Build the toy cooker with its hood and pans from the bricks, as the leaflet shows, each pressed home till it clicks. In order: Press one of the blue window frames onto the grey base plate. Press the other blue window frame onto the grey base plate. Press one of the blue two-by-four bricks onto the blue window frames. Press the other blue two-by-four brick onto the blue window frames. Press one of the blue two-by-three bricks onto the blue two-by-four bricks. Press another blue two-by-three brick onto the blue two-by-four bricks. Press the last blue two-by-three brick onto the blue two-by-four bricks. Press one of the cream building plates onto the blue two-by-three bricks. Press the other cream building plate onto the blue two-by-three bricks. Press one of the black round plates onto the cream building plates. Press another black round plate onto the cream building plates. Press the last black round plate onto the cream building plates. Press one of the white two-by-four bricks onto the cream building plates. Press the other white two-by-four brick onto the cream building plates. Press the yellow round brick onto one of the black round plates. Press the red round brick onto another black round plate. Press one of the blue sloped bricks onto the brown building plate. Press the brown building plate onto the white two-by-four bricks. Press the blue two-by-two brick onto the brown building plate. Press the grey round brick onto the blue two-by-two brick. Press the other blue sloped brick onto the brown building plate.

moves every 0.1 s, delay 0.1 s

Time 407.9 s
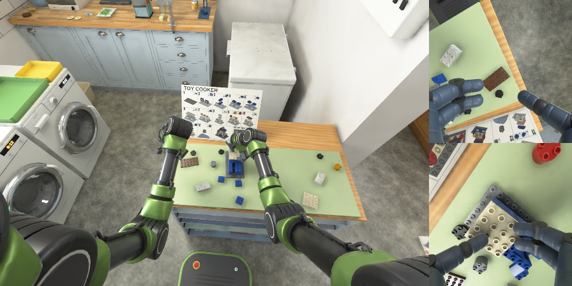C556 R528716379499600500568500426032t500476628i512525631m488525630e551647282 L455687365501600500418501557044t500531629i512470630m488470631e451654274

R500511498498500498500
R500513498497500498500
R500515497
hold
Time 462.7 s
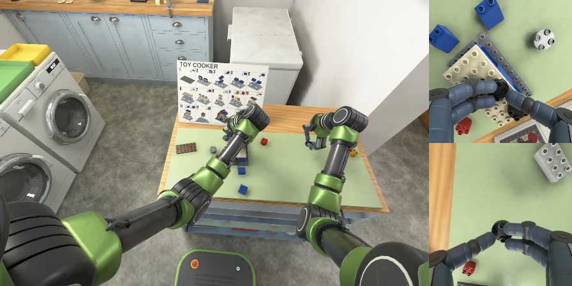C556 R602675370499600499528499404010t500485630i512513631m488512631e573647279 L522681374501600500430501572011t500515627i512486630m488486630e481638294

hold
Lt500497500
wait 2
L499509498501500501500
L499510498502500503500
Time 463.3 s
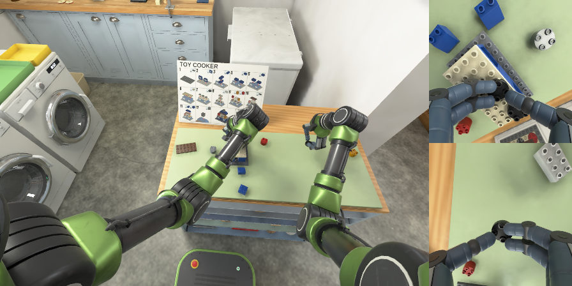C556 R602675370499600499528499404010t500485630i512513631m488512631e573647279 L522681374501600500430501572011t500514627i512486630m488486630e481638294

L499510498502500503500
L499509498
L498506498499500500500
L498503498498500499500
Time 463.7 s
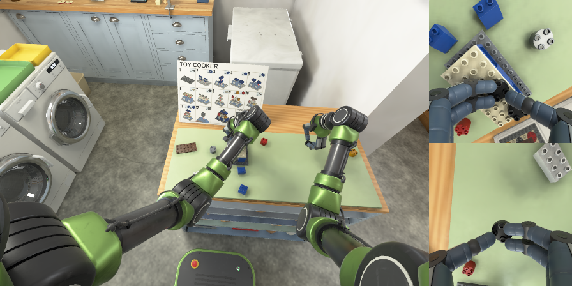C556 R602675370499600499528499404010t500485630i512513631m488512631e573647279 L522681374499600502430497572011t500515627i512486630m488486630e481639294

L498502498
Rt500505497 L498502498498500499500
hold
hold
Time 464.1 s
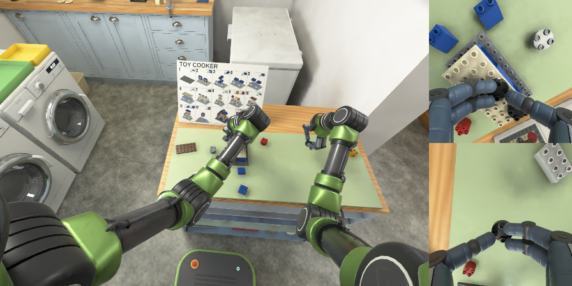C556 R602675369499600499528499404010t500485630i512513631m488513631e573647278 L522681374500600501430499572011t500514628i512486630m488486631e481639293

hold
L499500498t500498500i500502499m500502499
L499498499t500500499i500500499m500500499
L499497499t500502500i500498500m500498500
L499495499t500503500i500497500m500497500
L498493498i500497500
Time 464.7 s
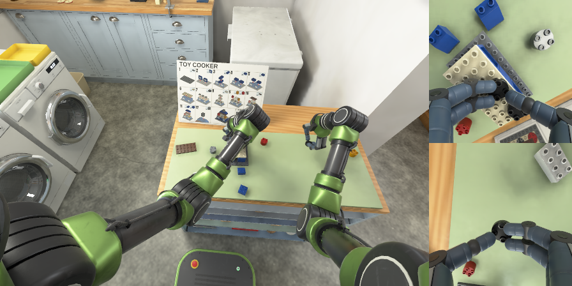C556 R602675369499600499528499404010t500485630i512513631m488513631e573647278 L522680373500600500430500572013t500515628i512485630m488485630e481638293

L499490498t500502501m500498500
L499487498
L499485499t500501501
L499488499
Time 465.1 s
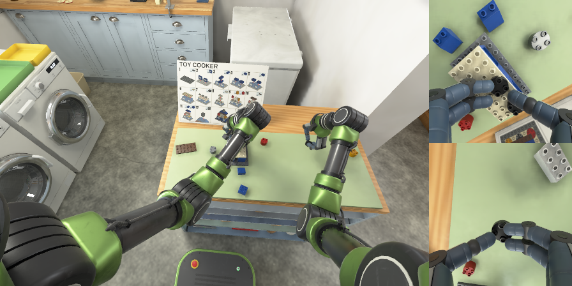C556 R602675369499600499528499404010t500485630i512513631m488513631e573647278 L522676373500600500430500572018t500518629i512483630m488483630e481638294

hold
hold
hold
hold
R490498498501499499500 L494499497500499500500
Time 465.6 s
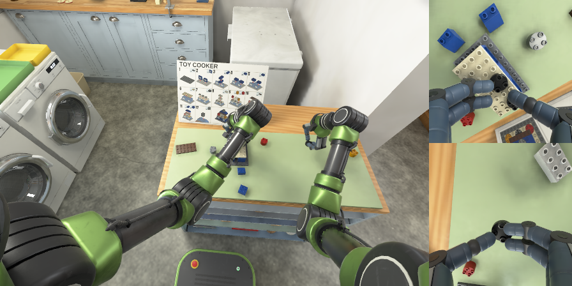C556 R602675369499600499528499404010t500485630i512513631m488513631e573647278 L522675373500600500430500572018t500518629i512483630m488483630e481638294

R480497497501497499500 L488498494500498500500
R466497495501494500500 L480497489500497499500
R456496495500492500500 L473496485500496499500
R449498494500491500500 L469496483500496500500
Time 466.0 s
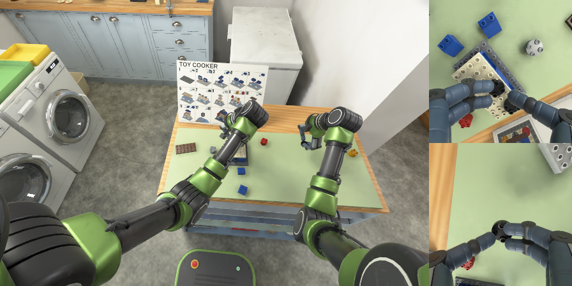C556 R593674368500600500533500406010t500485630i512513631m488513631e569649276 L517674370500600500428500570018t500518629i512483630m488483630e478641291

R446498494500491500500 L468497484500496500500
R445499494500491500500 L469498483500496500500
R445500494500491500500 L469499482500495500500
R446500494500491500500 L468499482500495500500
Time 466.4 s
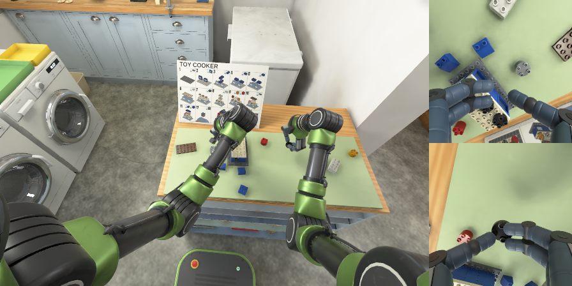C556 R577674367500600500542500409010t500485630i512513631m488513631e565650274 L508674366501600500425500567018t500518629i512483630m488483630e474645287

R446500494500491501500 L467499482499495501500
R447500494500491501500 L467499482499495501500
R446501494500491501500 L467500482500495500500
R446501493500490500500 L467502482500496500500
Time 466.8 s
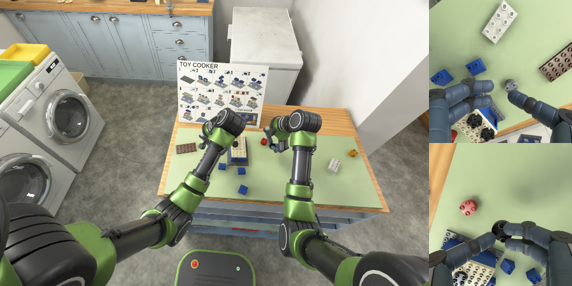C556 R557674365500600500552500415010t500485630i512513631m488513631e559652271 L496673359500600500421500561018t500518629i512483630m488483630e466650281

R445499493501490500500 L467503483500496500500
R446499493501491500500 L468504483500496501500
R446500493500491500500 L468504483500495500500
R446504492500491501500 L469505483500495500500
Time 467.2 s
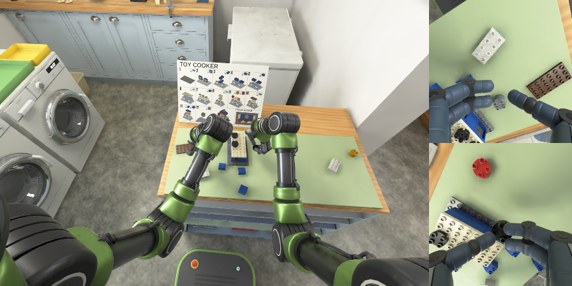C556 R542674363501600501560500420010t500485630i512513631m488513631e555652270 L487674355500600500419500558018t500518629i512483630m488483630e461652276

R448508492500491501500 L470506483499495500500
R456509493500492501500 L475505486
R467507494500494500500 L481504489500497501500
R480504496 L488502493
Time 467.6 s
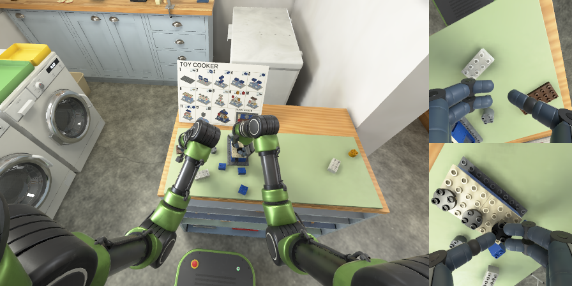C556 R525677361500600500568500427010t500485630i512513631m488513631e551653269 L477676350501600500416501554018t500518629i512483630m488483630e456655270

R491502498
hold
hold
hold
hold
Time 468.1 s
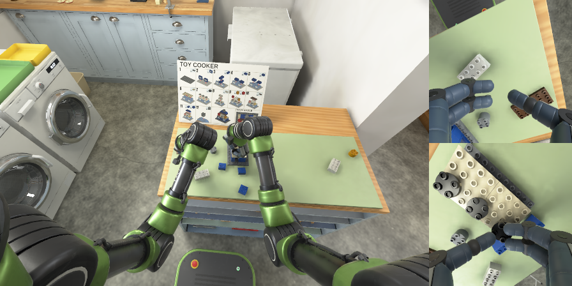C556 R522678361501600500569500428010t500485630i512513631m488513631e550653269 L475677348500600500415500553018t500518629i512483630m488483630e455655267

hold
R501499499
hold
hold
R501500499
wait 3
R500500498502500501500t500505496i500498499m500497499
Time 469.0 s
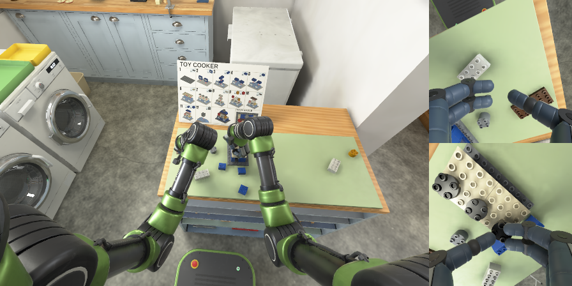C556 R522678361500600500569500428010t500485630i512513631m488513631e550653269 L475677348500600500415500553018t500518629i512483630m488483630e455655268

R499501497503501501500
R500502497
R500502498
hold
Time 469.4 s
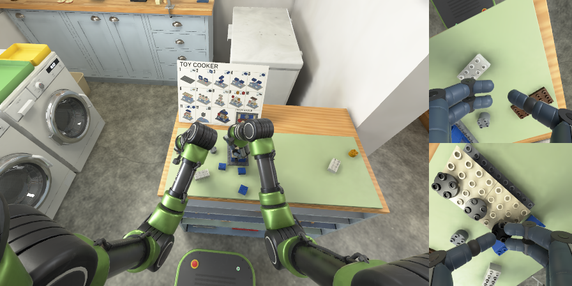C556 R522678360500600503569502428011t500486629i512513632m488513632e550653266 L475677348500600500415500553018t500518629i512483630m488483630e455655268

hold
hold
hold
R499499499
R498499499
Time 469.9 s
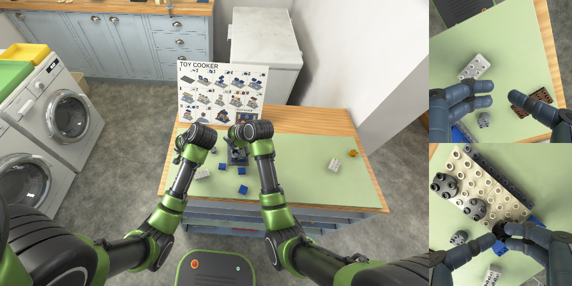C556 R522679360500600503569502427011t500486629i512514632m488513632e550653266 L475677348500600500415500553018t500518629i512483630m488483630e455655268

R498500499
R499501499
R500502499t500504498i500496498m500496497
R500502499
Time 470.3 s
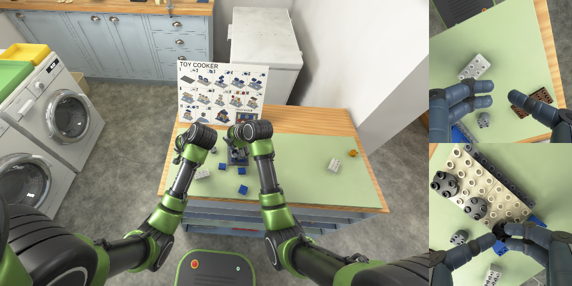C556 R522679360500600503569502428008t500487628i512512631m488512631e550653266 L475677348500600500415500553018t500518629i512483630m488483630e455655268

Rt500502499
Rt500501500i500498499
Rm500499500
hold
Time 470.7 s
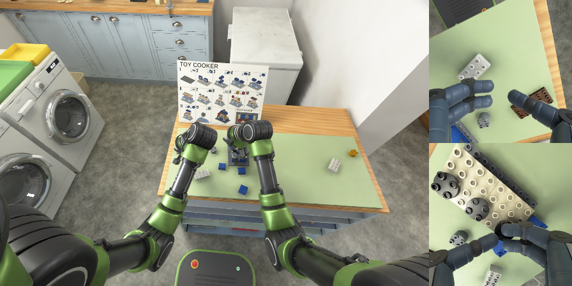C556 R522679360500600503569502428003t500489627i512509629m488509629e550653266 L475677348500600500415500553018t500518629i512483630m488483630e455655268

hold
R500502500499500500500
R500503500
R500505500497500499500t500501500
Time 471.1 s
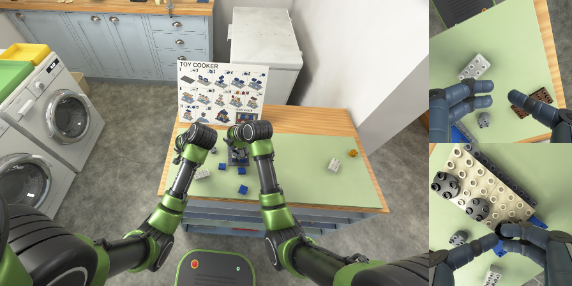C556 R522680361500600502569502428003t500489627i512509629m488509629e550653267 L475677349500600500415500553018t500518629i512483630m488483630e455655268

R500506499497500499500
R500509499497500499500m500500501
R501510499498500499500
R501509498
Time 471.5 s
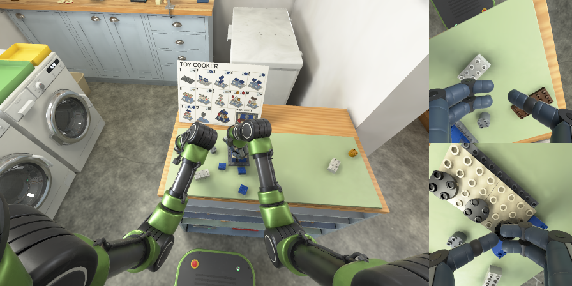C556 R522681361501600499569499427002t500489628i512508628m488508628e550653268 L475677349500600500415500553018t500518629i512483630m488483630e455655268

hold
hold
R501504498
R500500498500500501500
R500498498t500499501i500503502m500503502
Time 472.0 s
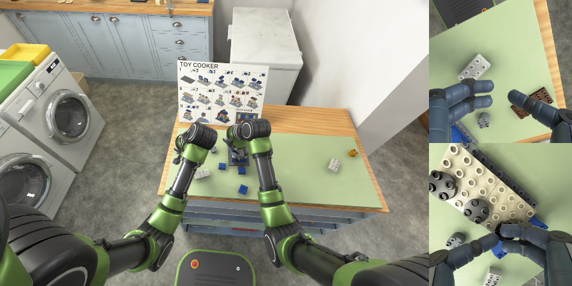C556 R522681361501600499569499427002t500489627i512508628m488508628e550653269 L475677349500600500415500553018t500518629i512483630m488483630e455655268

R500496498t500495501i500506502m500507502
R500494498t500493502i500509503m500509503
R500492499i500508502m500508502
R501491500t500496501
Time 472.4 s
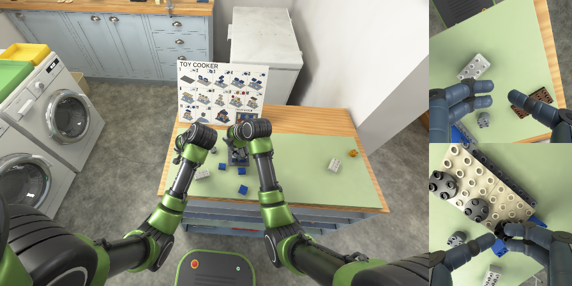C556 R521679360500600499569499427015t500483629i512516630m488516631e550653268 L475677348500600500415500553018t500518629i512483630m488483630e455655268

R501490500i500502500m500502500 L500500499
R501487499t500499500
R500484499
R499487499
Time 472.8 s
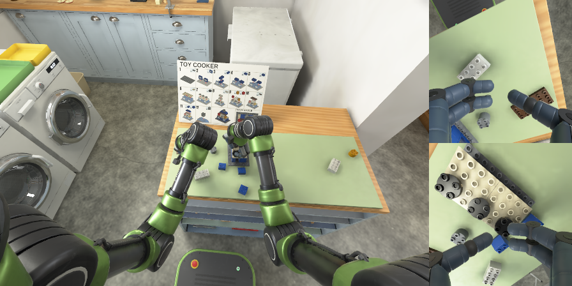C556 R522676360500600499569500427019t500481630i512517631m488518631e550652269 L475677348500600500415500553018t500518629i512483630m488483630e455655267

R499492499
hold
hold
hold
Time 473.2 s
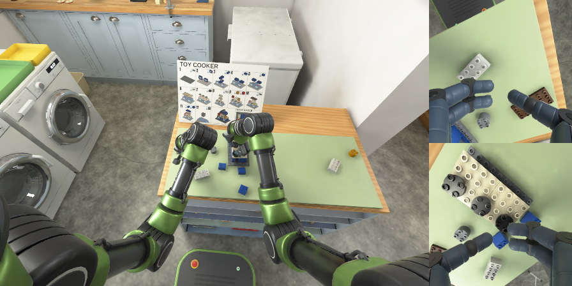C556 R522674360500600499569499427019t500481629i512517631m488518631e549652270 L475677349500600500415500553018t500518629i512483630m488483630e455655268

hold
R500497499 L500500499
R500493499e500493500 Le499494499
R500488499e500487500 Le498488497
R500483499e500482500 L500500499e497483495
R500480499e500479500 Le497480494
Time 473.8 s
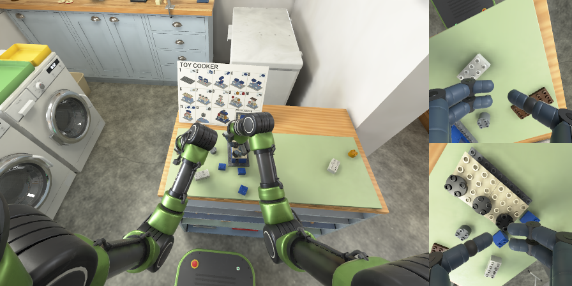C556 R522674360500600499569499427019t500481629i512517631m488518631e549651270 L475679348500600500415500553018t500518629i512483630m488483630e454655266

R500477499e500477500 Le497479494
R500476499e500476500 Le497478494
R500478499e500478500 L500499499e497479495
R500480499e500480500 Le498481496
